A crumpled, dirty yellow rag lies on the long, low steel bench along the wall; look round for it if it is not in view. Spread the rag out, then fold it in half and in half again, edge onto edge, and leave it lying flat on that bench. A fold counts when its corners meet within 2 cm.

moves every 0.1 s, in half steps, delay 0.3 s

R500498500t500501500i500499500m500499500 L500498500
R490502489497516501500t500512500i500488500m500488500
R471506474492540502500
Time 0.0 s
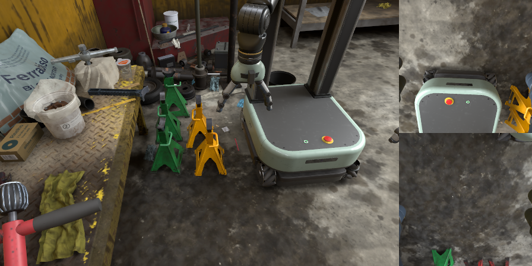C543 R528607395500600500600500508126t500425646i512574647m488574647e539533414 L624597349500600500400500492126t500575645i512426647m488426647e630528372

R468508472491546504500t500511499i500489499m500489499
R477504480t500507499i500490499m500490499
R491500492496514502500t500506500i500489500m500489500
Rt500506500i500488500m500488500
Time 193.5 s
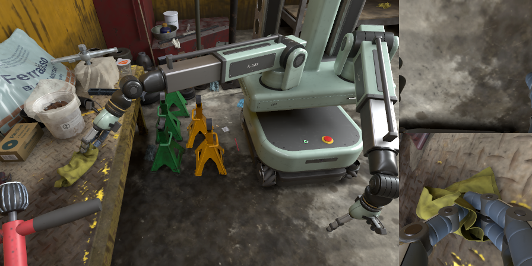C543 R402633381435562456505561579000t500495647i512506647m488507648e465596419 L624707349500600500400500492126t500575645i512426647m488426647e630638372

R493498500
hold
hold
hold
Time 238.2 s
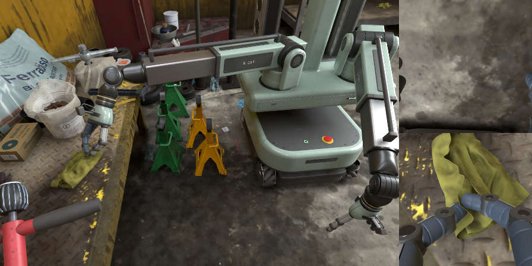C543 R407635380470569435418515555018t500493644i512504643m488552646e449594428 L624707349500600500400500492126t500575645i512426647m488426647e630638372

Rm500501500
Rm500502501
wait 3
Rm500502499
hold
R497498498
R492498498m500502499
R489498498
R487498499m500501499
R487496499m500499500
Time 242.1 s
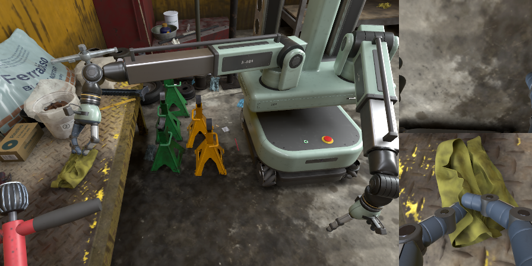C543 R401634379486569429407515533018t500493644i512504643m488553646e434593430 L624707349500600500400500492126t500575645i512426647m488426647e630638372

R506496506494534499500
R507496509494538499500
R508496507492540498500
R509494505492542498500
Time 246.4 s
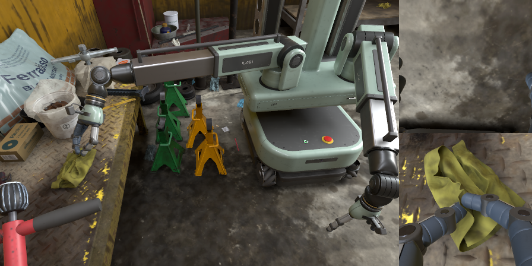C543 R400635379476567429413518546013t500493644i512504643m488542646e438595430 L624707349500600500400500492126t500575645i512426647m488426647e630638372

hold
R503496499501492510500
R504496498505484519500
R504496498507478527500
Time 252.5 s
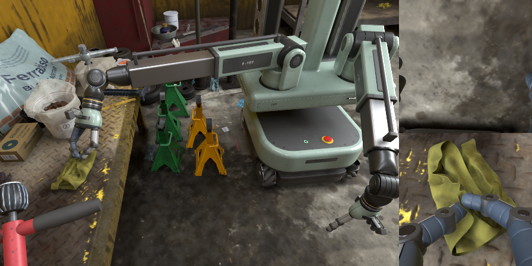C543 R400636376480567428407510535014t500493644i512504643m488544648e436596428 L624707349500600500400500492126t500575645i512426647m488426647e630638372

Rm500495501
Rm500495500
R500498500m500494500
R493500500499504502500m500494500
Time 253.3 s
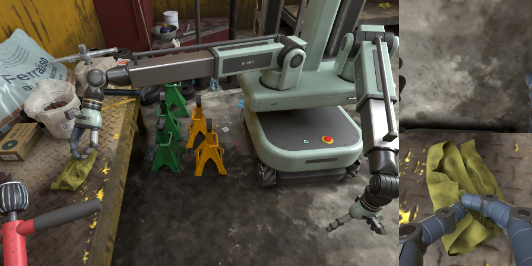C543 R400636376479567428407510536008t500493644i512504643m488532649e436596428 L624707349500600500400500492126t500575645i512426647m488426647e630638372

R493500505501508505500m500495500
R494500506503506506500m500495500
R494500506503506506500m500495500
R495500504503506506500m500495500
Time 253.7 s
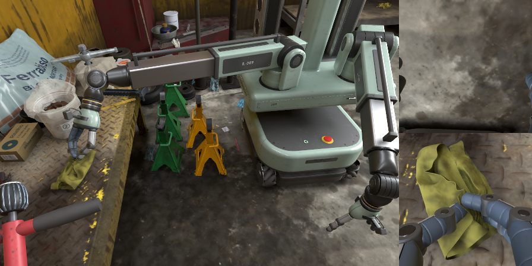C543 R397637377474567430409508541005t500493644i512504643m488526649e436597428 L624707349500600500400500492126t500575645i512426647m488426647e630638372

R495500504503504506500m500495499
R494500506504504509500m500495499
R494500506506502510500
R494498506506502510500
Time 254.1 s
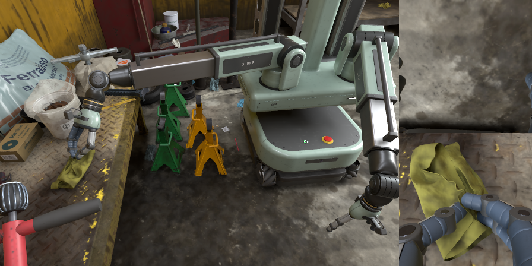C543 R396637378470567432410504544002t500493644i512504643m488520649e438597428 L624707349500600500400500492126t500575645i512426647m488426647e630638372

R494498506506502510500m500498500
R494498506507502511500m500498500
R496498507506500513500
R497498505508500514500
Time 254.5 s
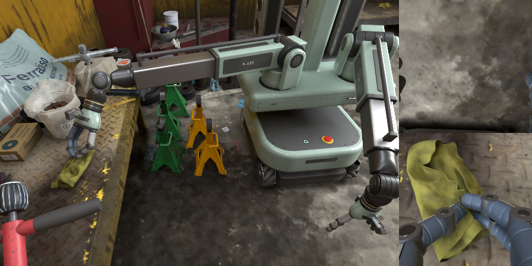C543 R395637379465567435411498546000t500493644i512504643m488516648e440597427 L624707349500600500400500492126t500575645i512426647m488426647e630638372

R500500504508498514500
R501500503510494515500
R503500502512490519500
R504500500514486520500
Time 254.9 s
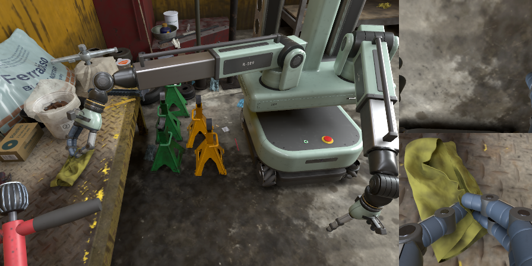C543 R394638380460567437412490545000t500493644i512504643m488514648e442597427 L624707349500600500400500492126t500575645i512426647m488426647e630638372

R504500500516484521500
R504500500516484521500
R503500499514484520500
hold
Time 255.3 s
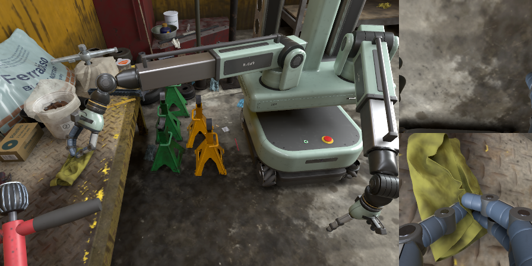C543 R394638381457567440411477539000t500493644i512504643m488514648e444598426 L624707349500600500400500492126t500575645i512426647m488426647e630638372

R503498499505494507500
hold
hold
hold
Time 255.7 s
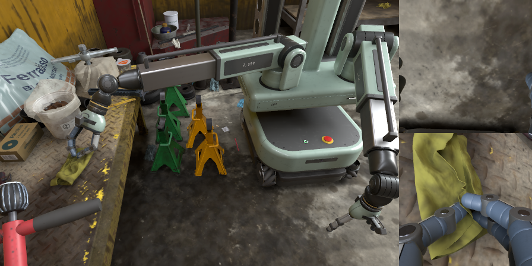C543 R394638381455567441411466530000t500493644i512504643m488514648e445598425 L624707349500600500400500492126t500575645i512426647m488426647e630638372

R500498500
Rm500503500
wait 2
Rm500503499
Rm500503499
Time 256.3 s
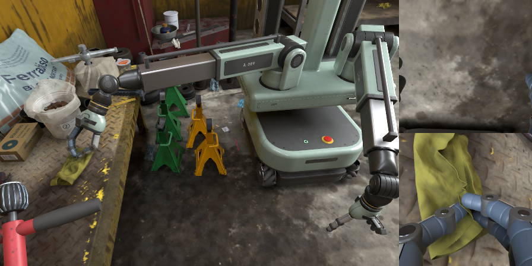C543 R394638381455567441411465529000t500493644i512504643m488515648e446598425 L624707349500600500400500492126t500575645i512426647m488426647e630638372

hold
Rm500503500
Rm500504500
Rm500504500
Rm500504500
Rm500504500
Rm500504500
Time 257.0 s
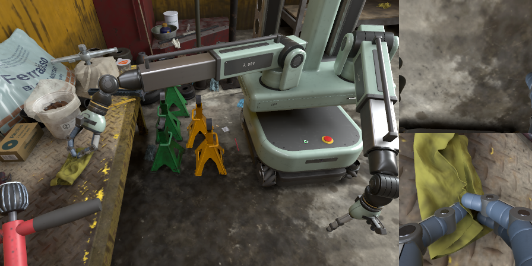C543 R394639381455567441411465529002t500493644i512504643m488521647e446598425 L624707349500600500400500492126t500575645i512426647m488426647e630638372

Rm500504500
Rm500505500
Rm500505500
R501496498504494505500m500505500
R501496498508486510500m500505500
R501496498512480516500m500505500
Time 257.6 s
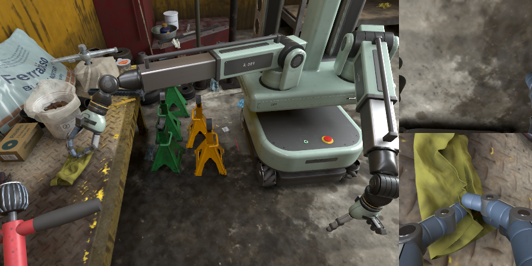C543 R394639381455567441411465529005t500493644i512504643m488527647e446598425 L624707349500600500400500492126t500575645i512426647m488426647e630638372

R501496498515478518500m500505500
R501496498512484516500m500505500
Rm500505500
hold
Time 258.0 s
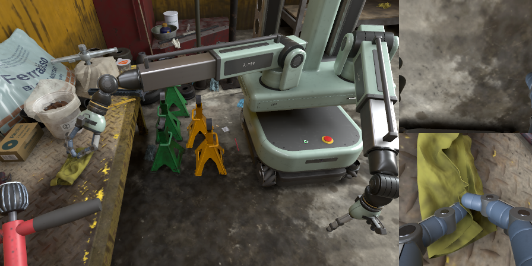C543 R394638380455567441411461522008t500493644i512504643m488533647e445598425 L624707349500600500400500492126t500575645i512426647m488426647e630638372

hold
hold
R507498500500502500500
R514498496499504497500
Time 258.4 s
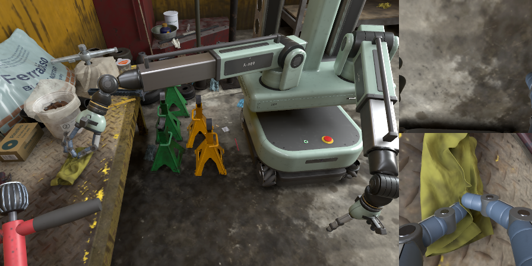C543 R394638380455567441413454514011t500493644i512504643m488538647e445598425 L624707349500600500400500492126t500575645i512426647m488426647e630638372

R519498495498506496500
R522498494498506496500
R521498496498506496500
R521498496498508496500
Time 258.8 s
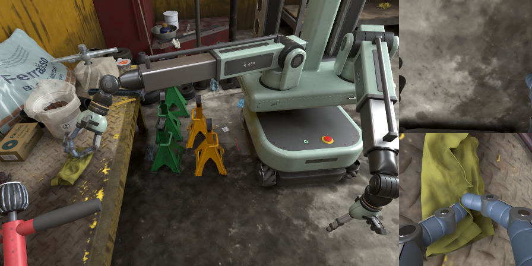C543 R396638380455567441412454515011t500493644i512504643m488539647e446598425 L624707349500600500400500492126t500575645i512426647m488426647e630638372

R521496496498508496500
R519496495496508495500
R514494496494506494500
R508490498490506489500
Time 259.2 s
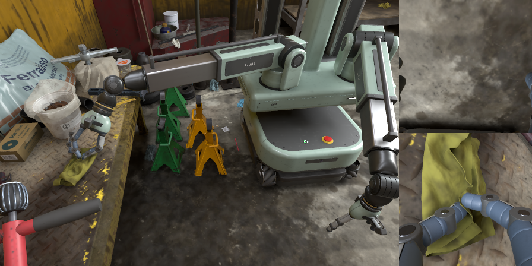C543 R399638379454567442412456520011t500493644i512504643m488539647e450598424 L624707349500600500400500492126t500575645i512426647m488426647e630638372

R503486499489506487500
R499486502488506484500
R499486502487508479500
R499488502485510475500
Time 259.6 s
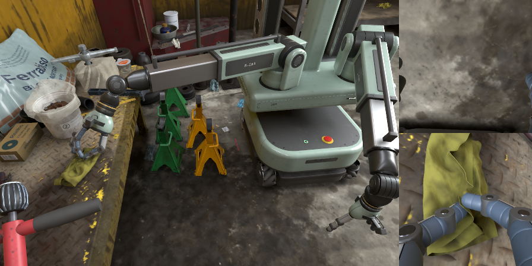C543 R401638379454567441411461525011t500493644i512504643m488539647e452598424 L624707349500600500400500492126t500575645i512426647m488426647e630638372

R499490502484510472500
R499492502482512471500
R498492503483512469500
R501492503483512469500
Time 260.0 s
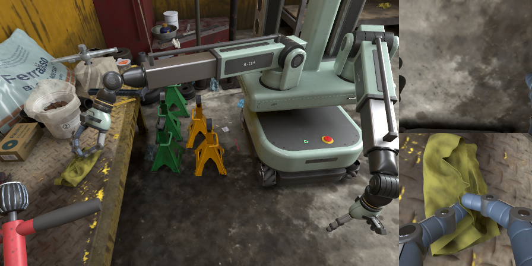C543 R401636379460568438409475532011t500493644i512504643m488539647e450596425 L624707349500600500400500492126t500575645i512426647m488426647e630638372

R501490503485510470500
R501492503486510473500
R501494503489508480500
hold
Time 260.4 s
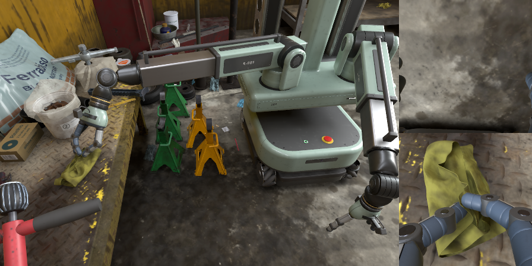C543 R401635379467568434408494540011t500493644i512504643m488539647e445595427 L624707349500600500400500492126t500575645i512426647m488426647e630638372

hold
R500496500
hold
hold
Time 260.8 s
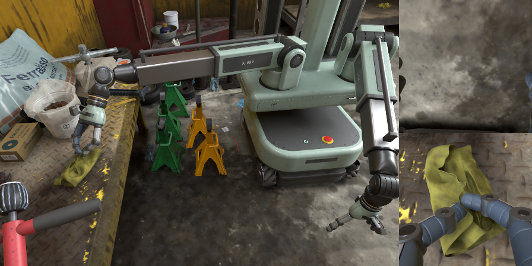C543 R401635379472567431410507543011t500493644i512504643m488539647e442595429 L624707349500600500400500492126t500575645i512426647m488426647e630638372

hold
R502496504498508499500
R503496506498516496500
R504496509499522495500
R504496509497526494500
R505496507496532495500
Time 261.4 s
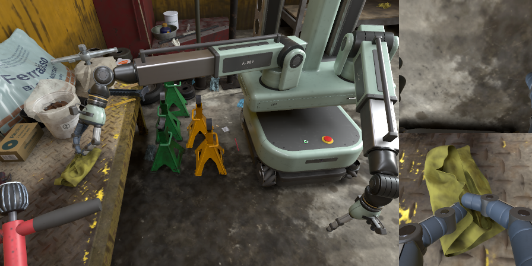C543 R401634380471567432411508545011t500493644i512504643m488539647e442595429 L624707349500600500400500492126t500575645i512426647m488426647e630638372

R509498505496540495500
R510498503497544494500
R510498503497546494500
R509496501494546494500
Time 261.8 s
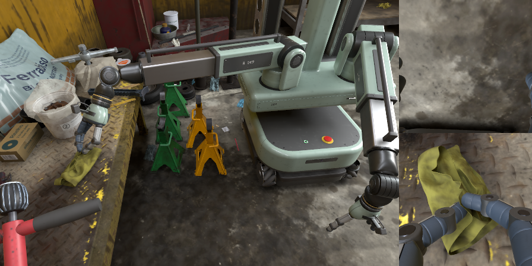C543 R401634381463567436420512559011t500493644i512504643m488539647e447595429 L624707349500600500400500492126t500575645i512426647m488426647e630638372

R508496498494546494500
R508498498492544493500
R506498497492542493500
R509498493494538494500
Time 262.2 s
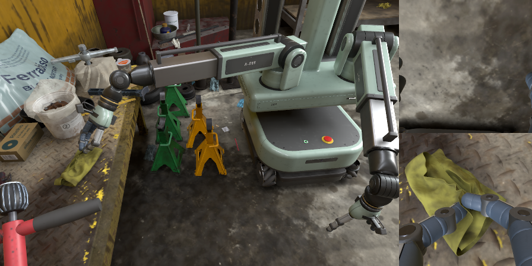C543 R402634382449567446439516577011t500493644i512504643m488539647e455595425 L624707349500600500400500492126t500575645i512426647m488426647e630638372

R510498487495530497500
R508496482498514499500
R506498478500496500500
R503498483502480501500
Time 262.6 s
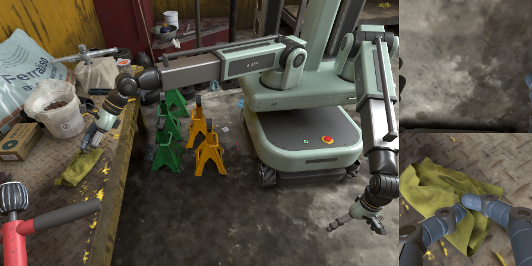C543 R403635382440567456459522589011t500493644i512504643m488539647e462595420 L624707349500600500400500492126t500575645i512426647m488426647e630638372

R502498489503466502500
R502498497502460504500
R501498498504456505500
R501498498505458507500
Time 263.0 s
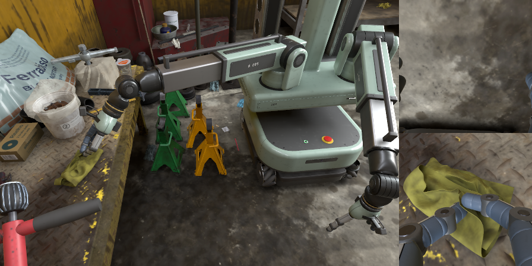C543 R404635378441567455457522588011t500494644i512504643m488539647e463595417 L624707349500600500400500492126t500575645i512426647m488426647e630638372

R499498502505460507500
R499498502507460509500
R498498503507462509500
R498500503507466511500
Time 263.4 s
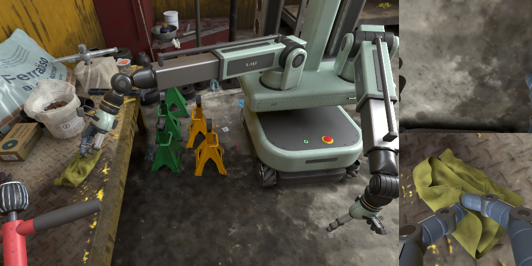C543 R404635378452567444436518575011t500494644i512504643m488539647e458595422 L624707349500600500400500492126t500575645i512426647m488426647e630638372

R499502502506472513500
R498502503506476513500
R498502503508478514500
R501506503512480519500
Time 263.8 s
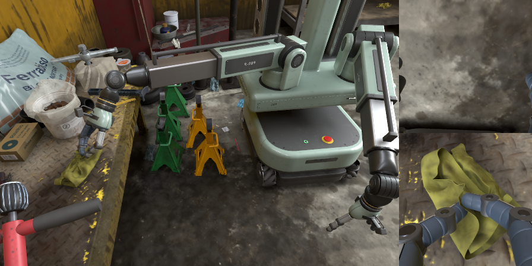C543 R404635378461567437421511561011t500494644i512504643m488539647e452595425 L624707349500600500400500492126t500575645i512426647m488426647e630638372

R503512499516484523500
R505514499515490525500
R503512499515494522500
R503508499510498515500
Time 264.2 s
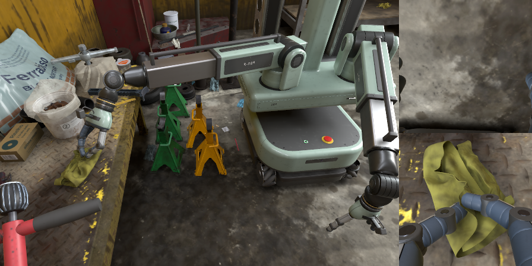C543 R404636378463567436414500550011t500494644i512504643m488539647e450596427 L624707349500600500400500492126t500575645i512426647m488426647e630638372

hold
hold
hold
Rm500507500
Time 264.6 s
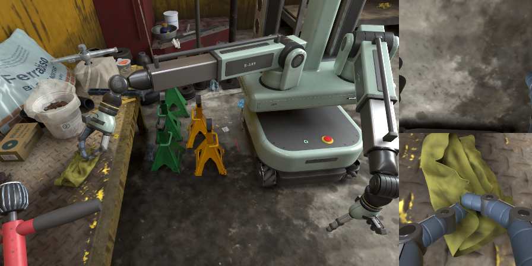C543 R404639378457567439413486547011t500494644i512504643m488539647e454598425 L624707349500600500400500492126t500575645i512426647m488426647e630638372

hold
Rm500507500
Rm500507500
Rm500507500
Rm500506500
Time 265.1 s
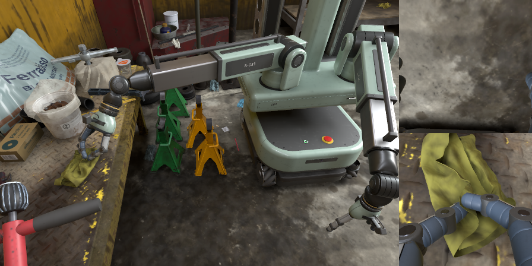C543 R404639378457567440413486547013t500494644i512504643m488543647e454598424 L624707349500600500400500492126t500575645i512426647m488426647e630638372

Rm500505500
Rm500504500
Rm500503500
Rm500503500
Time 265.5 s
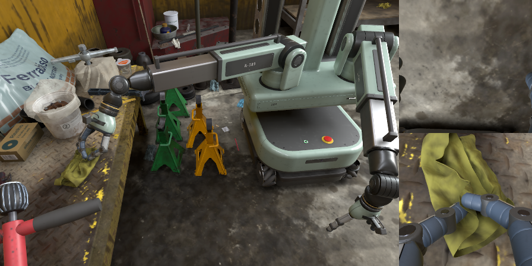C543 R404639378457567440413486547017t500494644i512504643m488552647e454598424 L624707349500600500400500492126t500575645i512426647m488426647e630638372

hold
Rm500502500
Rm500502500
hold
R502496501501498503500m500502500
R500496500502498504500
R500492500501498503500m500502500
R498488499498496499500
R497484501497496494500m500502500
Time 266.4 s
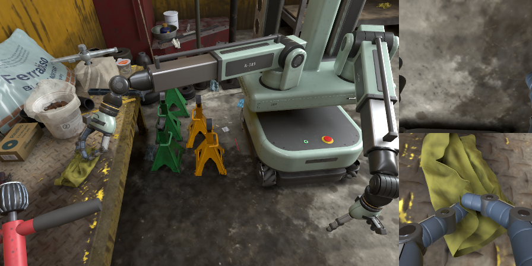C543 R404639378457567440413485546020t500494644i512504643m488558647e454598424 L624707349500600500400500492126t500575645i512426647m488426647e630638372

R496484502494496490500
R496484502492498486500m500502500
R495484504490498485500
R495484504490498482500m500502500
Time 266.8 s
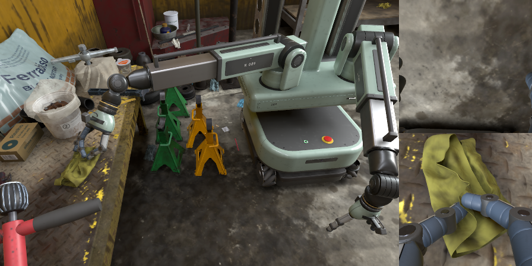C543 R404637378458567438412486545021t500494644i512504643m488559648e453598425 L624707349500600500400500492126t500575645i512426647m488426647e630638372

R491482507486496476500
R493484505486496476500m500502500
R494488503
R497492501496498491500m500502500
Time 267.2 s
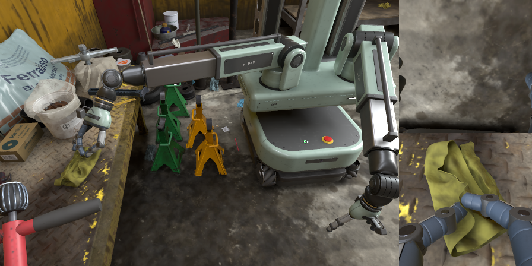C543 R403635379466567434410497544022t500494644i512504643m488561648e449596427 L624707349500600500400500492126t500575645i512426647m488426647e630638372

Rm500502500
hold
Rm500502500
Rm500502500
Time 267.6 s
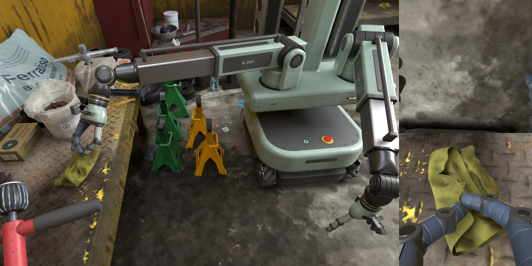C543 R402634379473567431410508543023t500494644i512504643m488563648e443594429 L624707349500600500400500492126t500575645i512426647m488426647e630638372

R500498500
R496498502500502500500m500502500
R491500504500504500500m500502500
R490500506500506500500m500502500
R488500505500506500500m500502500
R487498506502506501500m500502500
R486498508502508501500m500503499
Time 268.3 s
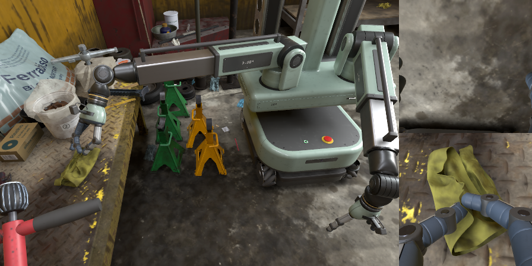C543 R402634380473567431410509543025t500494644i512504643m488567647e442594430 L624707349500600500400500492126t500575645i512426647m488426647e630638372

R486498508
R487498506499506502500m500502499
hold
Rm500501500
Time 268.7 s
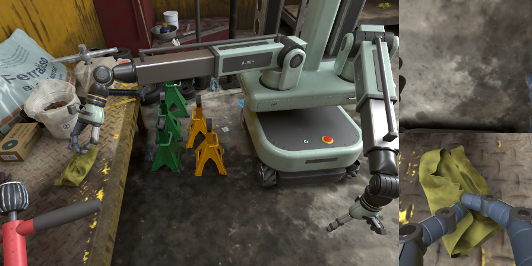C543 R399634381470567432412508547026t500494644i512504643m488570647e441594430 L624707349500600500400500492126t500575645i512426647m488426647e630638372

hold
hold
R500502500505496507500
R501506498510490518500
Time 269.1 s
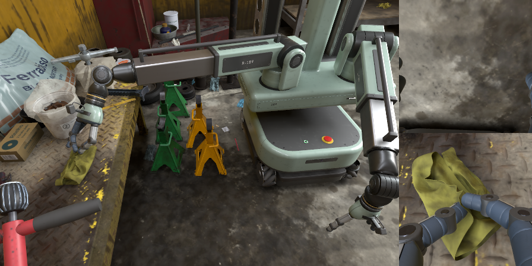C543 R398634381468567433413508549028t500494644i512504643m488572646e441595430 L624707349500600500400500492126t500575645i512426647m488426647e630638372

R501510498514486524500
R502510497514484527500
R501510498514486527500
R502510497514488524500
R503510499514490524500
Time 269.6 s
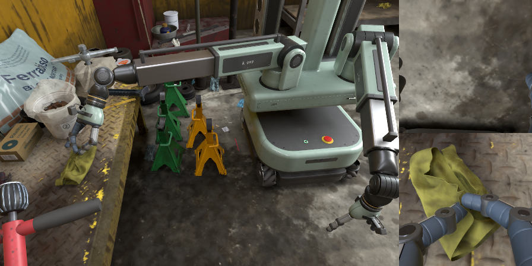C543 R397636381466567434411499545028t500494644i512504643m488572647e442596429 L624707349500600500400500492126t500575645i512426647m488426647e630638372

R504510498513492521500
R511506497510494515500
R519502495507498509500
R525498494502502504500
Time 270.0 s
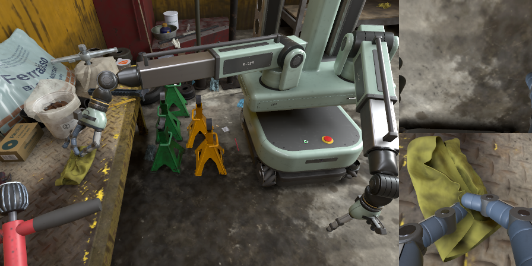C543 R397638381461567437409483538028t500494644i512504643m488572647e445597428 L624707349500600500400500492126t500575645i512426647m488426647e630638372

R527496493
R527496493
R529496494500502500500
R529498494500504500500
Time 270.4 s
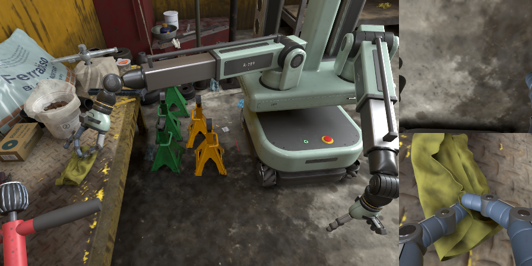C543 R400639380458567439410475535027t500494644i512504643m488572647e449598426 L624707349500600500400500492126t500575645i512426647m488426647e630638372

R526496495499504497500
R518490497491504488500
R507484500484504477500
R499480502481504466500
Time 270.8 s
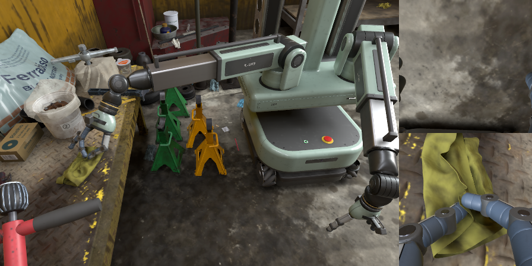C543 R404639379457567440410475536028t500494644i512504643m488572647e454598425 L624707349500600500400500492126t500575645i512426647m488426647e630638372

R496478502480502463500
R497482501484500472500
R500488500491500483500
R502494501497500494500
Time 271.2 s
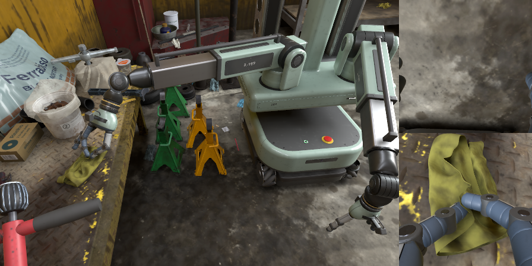C543 R406637379463567436409487540028t500494644i512504643m488572647e453597427 L624707349500600500400500492126t500575645i512426647m488426647e630638372

hold
hold
hold
Rm500498500
